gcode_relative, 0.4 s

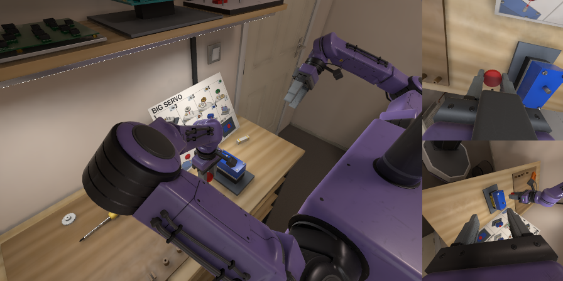R 370 -238 1147, 0 65 -76, 0 76 65, 62. L 433 109 946, -1 0 -100, 11 -99 0, 38. Base. Camera 108 388 1523, 54 -49 -68, -67 -75 1

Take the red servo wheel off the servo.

T2 G91 G1 X-0.5 Y0.1 Z-41.7 A0.0 B0.0 C0.0 S28.4
